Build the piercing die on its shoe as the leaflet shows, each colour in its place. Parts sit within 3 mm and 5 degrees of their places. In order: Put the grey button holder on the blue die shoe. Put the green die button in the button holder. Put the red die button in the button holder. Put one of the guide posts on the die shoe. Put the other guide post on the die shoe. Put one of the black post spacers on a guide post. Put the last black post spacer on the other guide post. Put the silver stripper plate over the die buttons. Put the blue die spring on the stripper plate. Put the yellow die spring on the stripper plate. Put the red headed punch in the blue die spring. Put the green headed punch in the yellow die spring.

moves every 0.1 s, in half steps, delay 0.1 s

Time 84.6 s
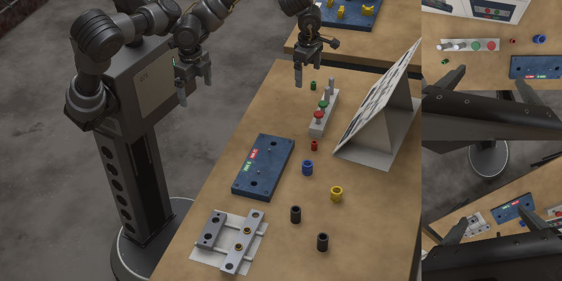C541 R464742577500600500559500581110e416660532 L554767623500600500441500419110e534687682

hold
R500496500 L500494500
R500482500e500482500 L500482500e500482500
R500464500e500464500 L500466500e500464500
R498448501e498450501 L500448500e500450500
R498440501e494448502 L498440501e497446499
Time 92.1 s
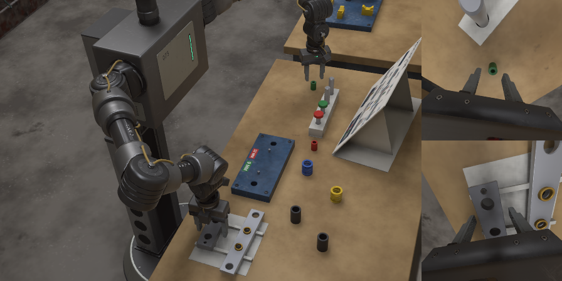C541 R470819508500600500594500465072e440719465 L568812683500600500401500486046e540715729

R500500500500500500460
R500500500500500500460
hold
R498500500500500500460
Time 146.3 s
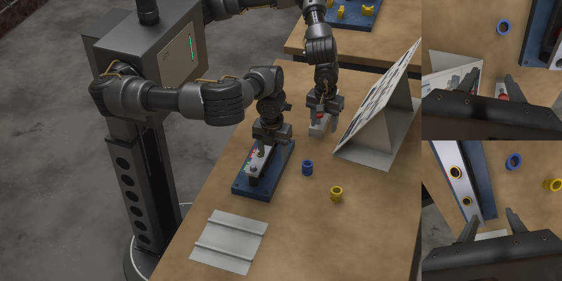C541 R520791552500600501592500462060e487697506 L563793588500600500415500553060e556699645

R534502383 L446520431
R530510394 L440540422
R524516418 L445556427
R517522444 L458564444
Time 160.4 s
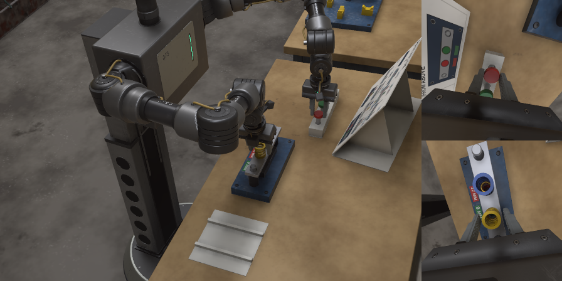C541 R510796569510597523593500462050e484710498 L563805619500600500407500538033e561706673

R500470500 L498468500
R498456499 L498452500
R496450493499500502500 L498442500
R499446469495500503500 L495436497
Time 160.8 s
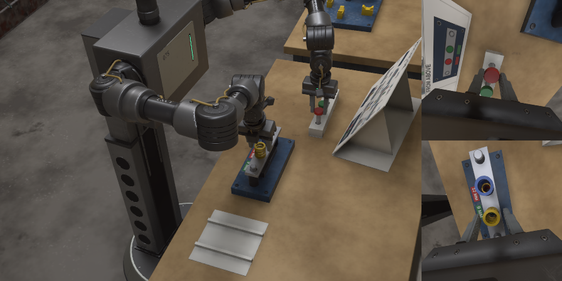C541 R510791569510597523593500462050e483706498 L563800619500600500407500538033e560703674

R501450442491500504500 L488432493
R501456411487500505500 L472424478
R499464393485500506500 L452420462e486442475
R498474381485500508500 L431420445e483438455
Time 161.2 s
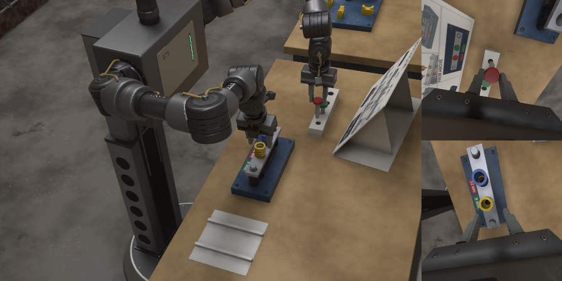C541 R510782560508598518593500462050e478698494 L561788618500600500407500538033e559696675

R498484379485500508500 L419428437e473422441
R498490381485500508500e457466473 L412438433e473430430
R499498385485500506500e463460482 L412448433e470442427
R500504399485500506500 L409456429e474460424
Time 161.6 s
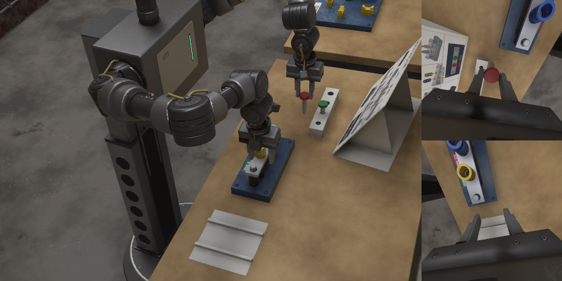C541 R510778537503600509593501462050e469692487 L547774607501600500407501538033e554683664

R500512416487500505500 L407462430e470466419
R499516443 L404468426e467472413
R499520463494500501500 L404476426e464478412
R498514484 L414492434e468490419
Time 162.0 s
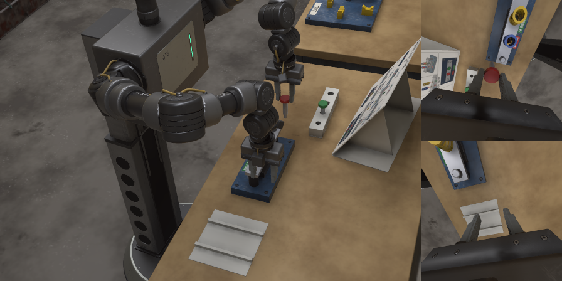C541 R511779521500600501593501462050e465689484 L530767594501600500407501538033e548676648

R499506494 L430506447e475502430
L458522469e488514451
L483528488498500500500e500520475
L500522498e504514493
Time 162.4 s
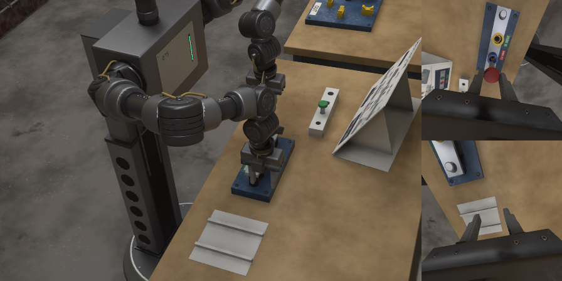C541 R510781518500600500593500462050e465690484 L516767583500600500407500538033e543675634

L502510501
hold
hold
hold
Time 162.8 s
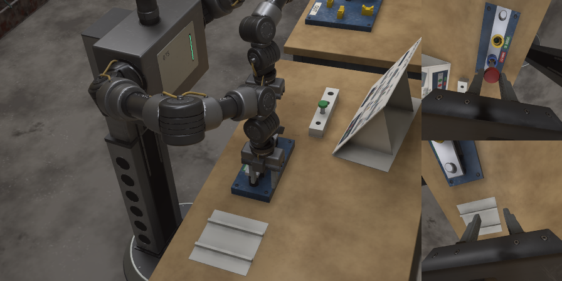C541 R510781518499600500593500462050e465690484 L516770583500600500407500538033e544677633

L498508500
L498520500
L499534502
L500540500
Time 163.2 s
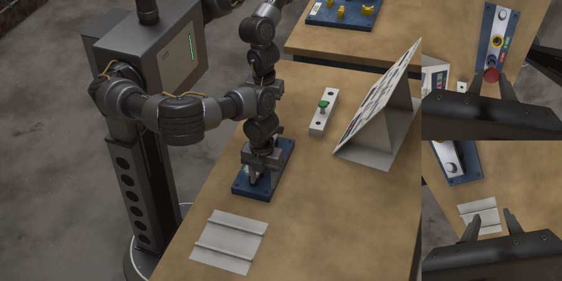C541 R510781518500600500593500462050e465690484 L516772583500600500407500538033e544678633

R500500500 L498538500
L498530500
L498522500
L500516500
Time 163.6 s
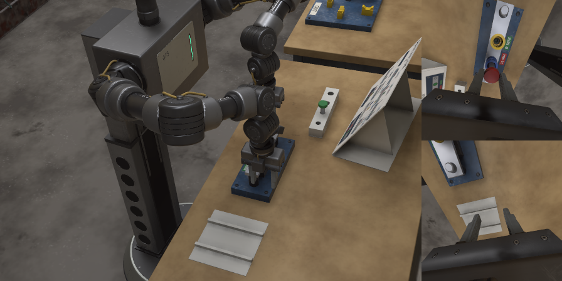C541 R510781518500600500593500462050e465690484 L516779583500600500407500538033e546684630

L500516500
L500516500
L500516500
L500516500
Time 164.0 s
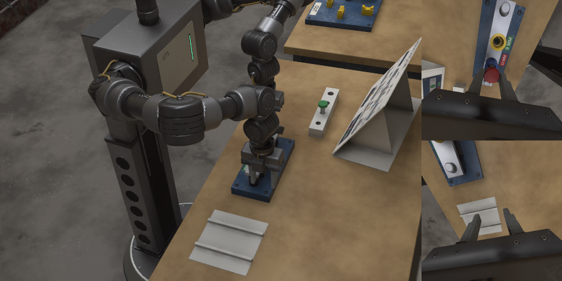C541 R510781518500600500593500462050e465690484 L516783583500600500407500538033e546687629

L500518502
L500522502
L498524500
L498522500
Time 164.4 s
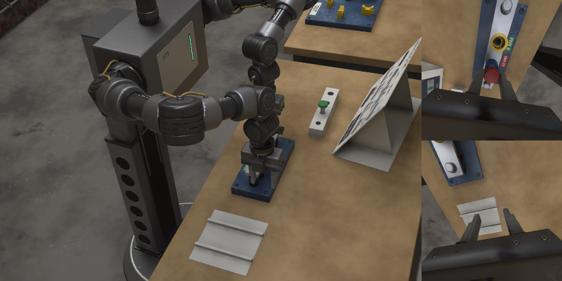C541 R510781518500600500593500462050e465690484 L516786583500600499407501538033e547690629

L498514500502500501500
hold
hold
hold
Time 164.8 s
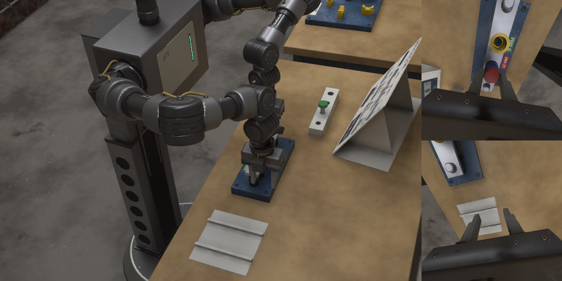C541 R510781518500600500593500462050e465690484 L516789583500600500407500538033e547692627

L499500502500500500525
hold
hold
hold
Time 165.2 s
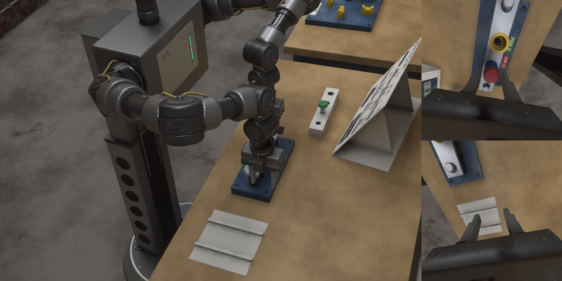C541 R510781518500600500593500462050e465690484 L516789583500600500407500538051e547692628

hold
hold
L500492500e496486501
L502476501
L513466513
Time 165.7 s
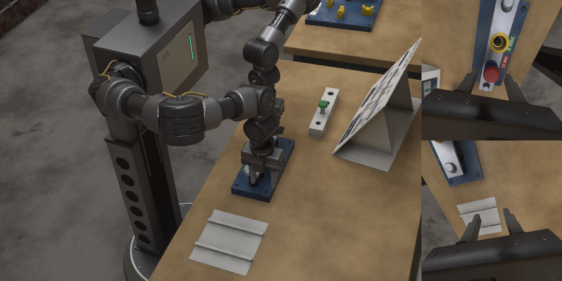C541 R510781518500600500593500462050e465690484 L516789583500600500407500538058e547692628

L535466535
L561478557
L580488575
L590498583
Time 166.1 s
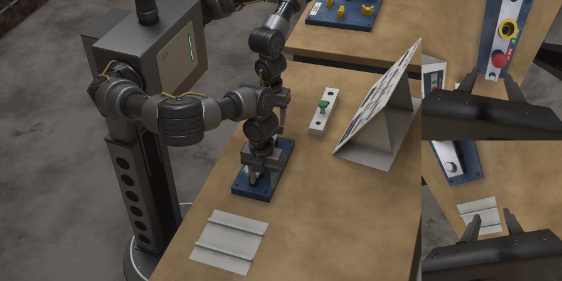C541 R510781518500600500593500462050e465690484 L523783590500600500407500538058e549687636

L591502587e529500612
L590508585e522504608
L588510584e517508605
L590514585e512514602
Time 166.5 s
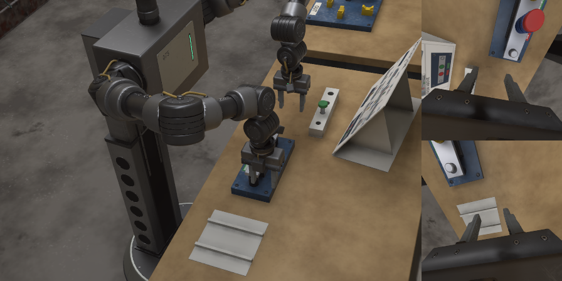C541 R510781518500600500593500462050e465690484 L540784606500600500407500538058e555687657

L590518585
L590524585
L588530582
L577538574
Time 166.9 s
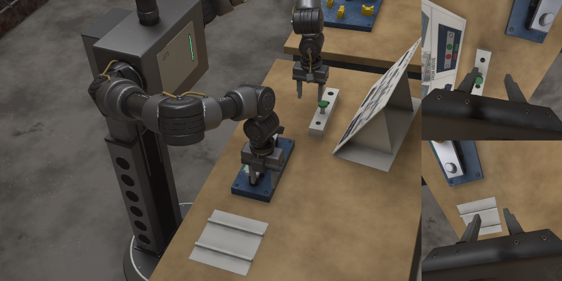C541 R510781519500600500593500462050e465690484 L558788622500600500407500538058e557691676

L564546561
L543548541e504528524
L524542521
L508530506
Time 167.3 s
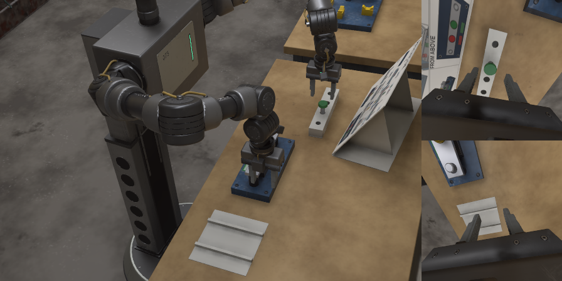C541 R510781519500600500593500462050e465690484 L569796633500600500407500538058e558697686

hold
L500504500
L500500500
hold
L500502500
L500514500
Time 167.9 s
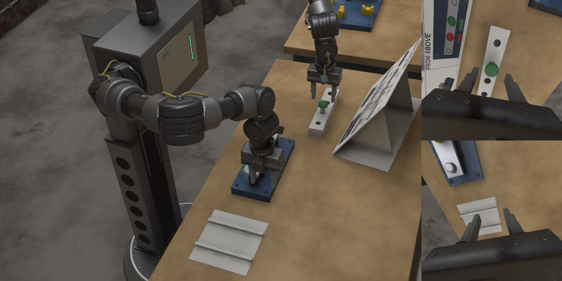C541 R510781519500600500593500462050e465690484 L569799633500600500407500538058e558699686

L500528500
L500534500
L500530500
L500518500
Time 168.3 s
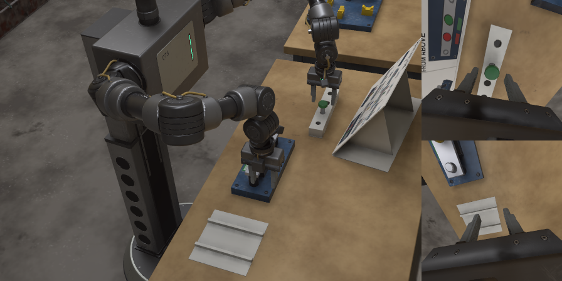C541 R510781518500600500593500462050e465690484 L569803633500600500407500538058e559702685

hold
hold
hold
L498500500500502500460
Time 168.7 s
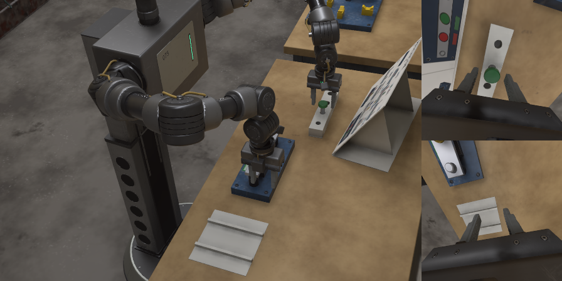C541 R510781518500600500593500462050e465690484 L569805633500600500407500538058e559704685

L500500500500502500460
L500500500500500500460
L500500500500500500460
L498500500500500500460
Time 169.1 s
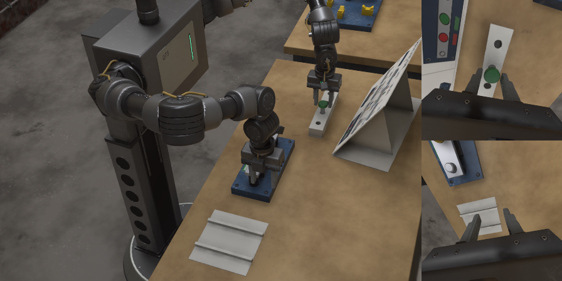C541 R510781518500600500593500462050e465690484 L569805633500600500408500538034e559704685

hold
L500490500
L500474500
L500456500
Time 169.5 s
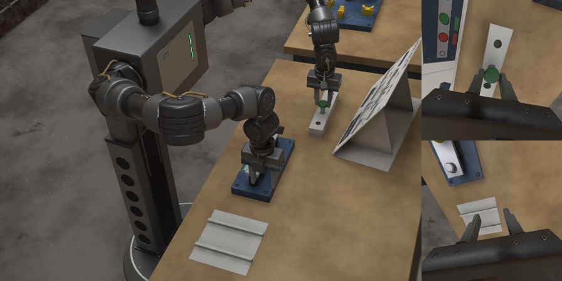C541 R510781518500600500593500462050e465690484 L569805633500600500408500538033e559704685

L498446500
L497438497e490458509
L494430491e488452503
L483422479e488448493
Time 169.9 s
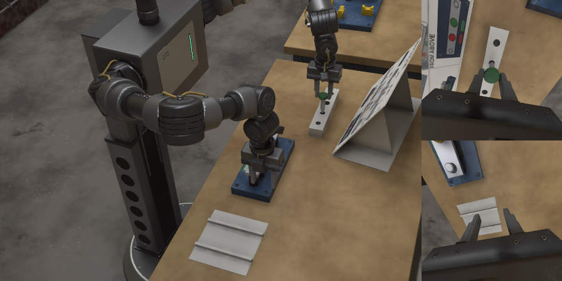C541 R510781519500600500593500462050e465690484 L569795633500600500408500538033e558698686

L463416459e487442479
L445418441
L431426426
L423438418
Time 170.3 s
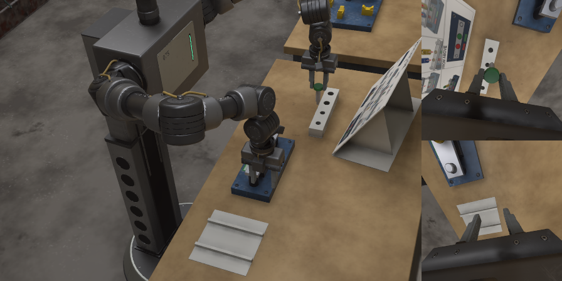C541 R510781519499600500593500462050e465690484 L562779625500600500408500538033e555688683

L419448412
L417458411e485462413
L416464409e480464408
L416470407e477470403
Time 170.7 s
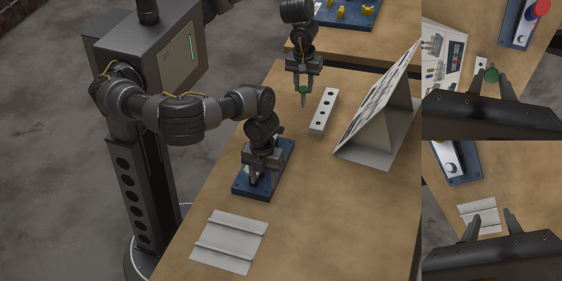C541 R510781518500600500593500462050e465690484 L547770609500600500408500538033e553680668

L414474408e474476401
L414478406e469480398
L414482406e463484396
L414488406e458492395
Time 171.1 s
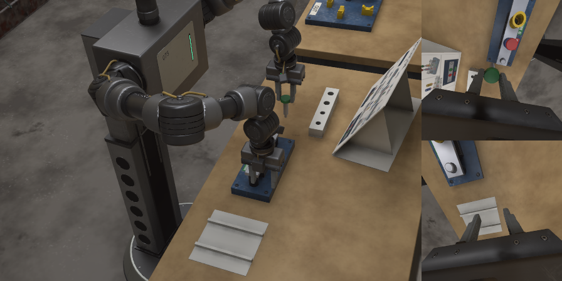C541 R510781518500600500593500462050e465690484 L531766591500600500408500538033e548675649

L412494406e454496396
L417502413e454502402
L427510421e456510412
L450520444e470516435
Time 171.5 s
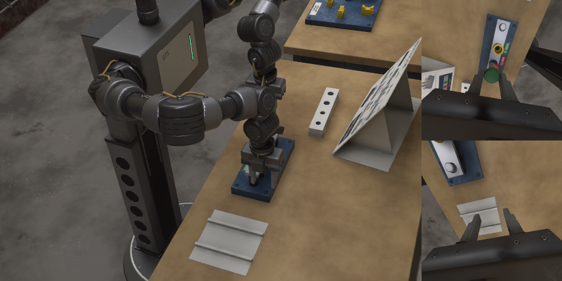C541 R510781518500600500593500462050e465690484 L515765574500600501408500538033e540674629

L473530472e487522462
L492528492e501518485
hold
L500504502
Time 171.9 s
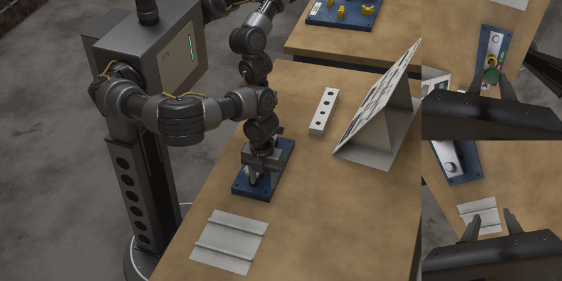C541 R510782518500600500593500462050e465690484 L510770568500600500408500538033e536677620

hold
hold
L500508500
L502520500
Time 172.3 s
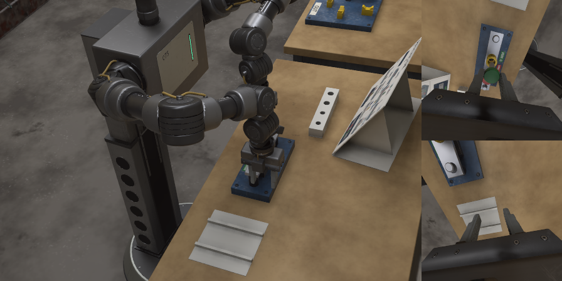C541 R510781518500600500593500462050e465690484 L510770568500600500408500538033e536678620

L502534501
L502540500
L500538500
L500530500
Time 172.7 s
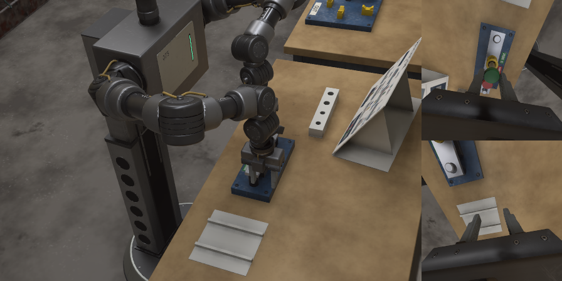C541 R510781518500600500593500462050e465690484 L510777568500600500408500539033e537682618

L500522502
L500518502
L498516500
L498516500
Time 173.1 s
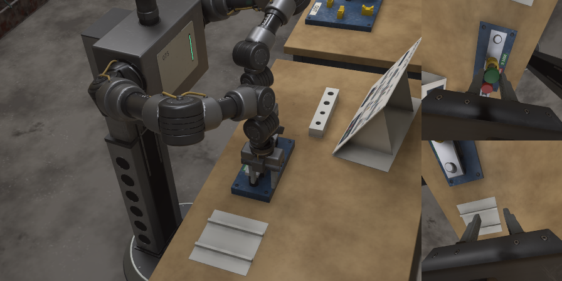C541 R510781518500600500593500462050e465690484 L510781568500600500408500539033e538686617

L500516500
L500516500
L500520500
L500522500
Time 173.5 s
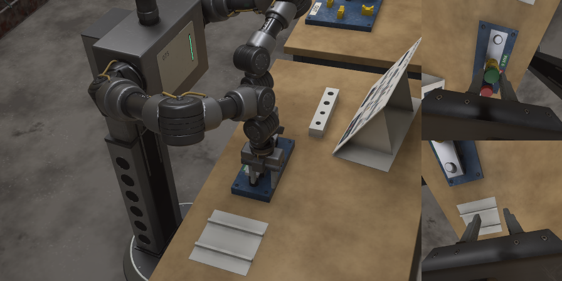C541 R510781518500600500593500462050e465690484 L510785568500600500408500539033e539688616

L500524500
L500522500
Le497502495
hold
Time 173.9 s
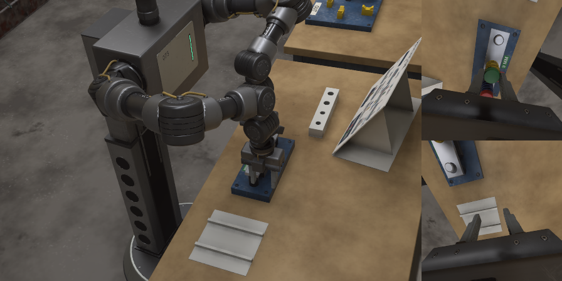C541 R510781518500600500593500462050e465690484 L510789568500600500408500539033e539692615

hold
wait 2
L500500500500500500515
hold
hold
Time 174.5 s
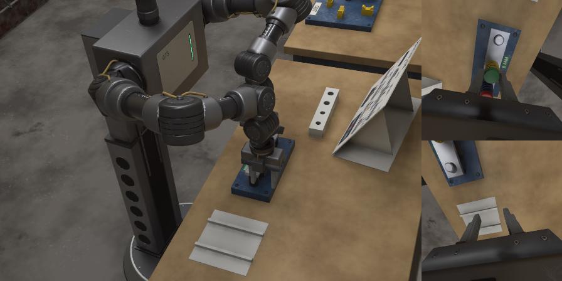C541 R510781518500600500593500462050e465690484 L510790568500600500408500539033e539691614

hold
hold
hold
hold
hold
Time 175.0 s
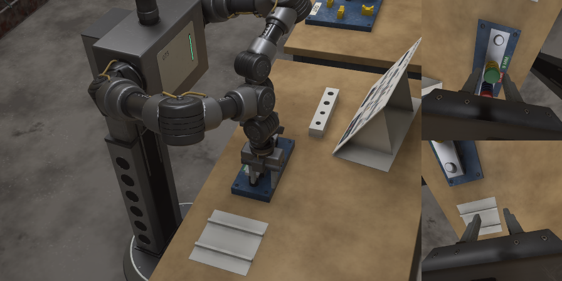C541 R510781518500600500593500462050e465690484 L510790568500600500408500539048e539691614

L499492502
L500478502
L505468513
L512466534
L522474565
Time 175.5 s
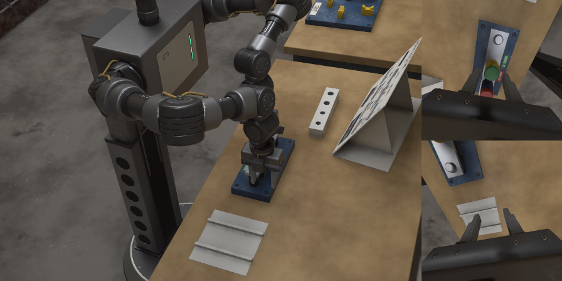C541 R510781518500600500593500462050e465690484 L510786568500600500408500538048e539689616

L531482587
L537492602
L538500608500500500500e544490596
L539508610e540496599
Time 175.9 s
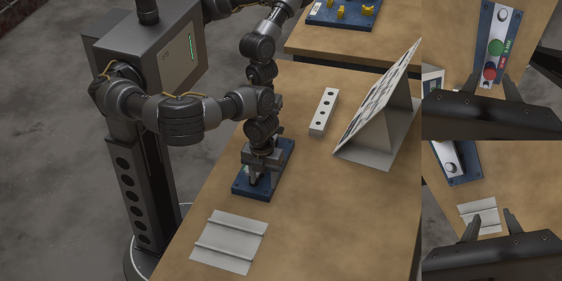C541 R510781518500600500593500462050e465690484 L515783583500600500408500539048e546686629

L538512608e536502600
L538518606
L537524604
L533532595
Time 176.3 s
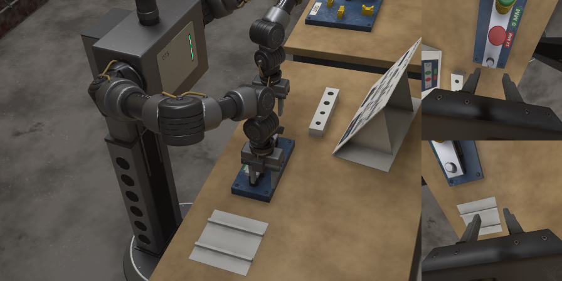C541 R510781518500600500593500462050e465690484 L523785603500600500408501538048e553686648

L527536580
L520536557
L512532534
L506524515
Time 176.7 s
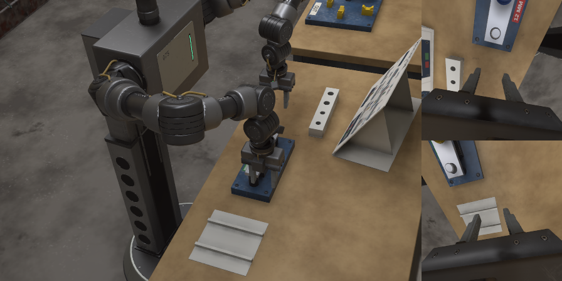C541 R510781519500600500593500462050e465690484 L528791619500600500408500539048e558692664

hold
hold
L500500500
hold
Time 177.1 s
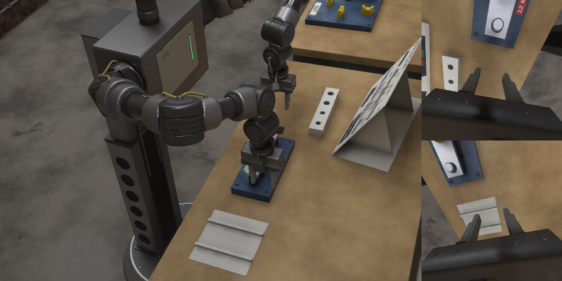C541 R510781518500600500593500462050e465690484 L529794621500600500408500539048e558695665

hold
hold
hold
hold
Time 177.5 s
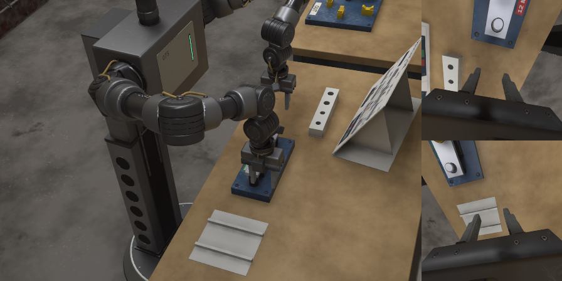C541 R510781518500600500593500462050e465690484 L529794621500600500408500539048e558695665

hold
hold
hold
hold
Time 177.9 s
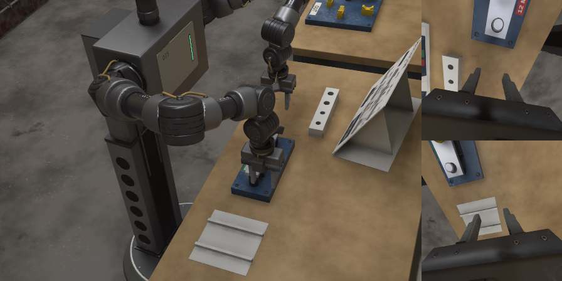C541 R510781518500600500593500462050e465690484 L529794621500600500408500539048e558695665

done
